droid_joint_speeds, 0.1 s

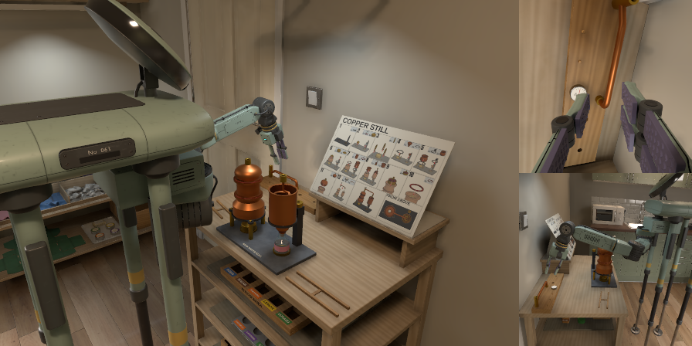R joints -69 95 74 72 -88 -86 76, 820 335 167, 36 0 -93, 92 17 35, 33. Torso joints 619. Base. Camera -162 -821 715, 56 74 -38, 80 -60 0

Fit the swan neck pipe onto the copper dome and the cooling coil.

[0.18, -0.09, 0.10, -0.39, 0.03, 0.23, 0.67, 0.72, 0.004, 0.000, 0.000, 0.00]
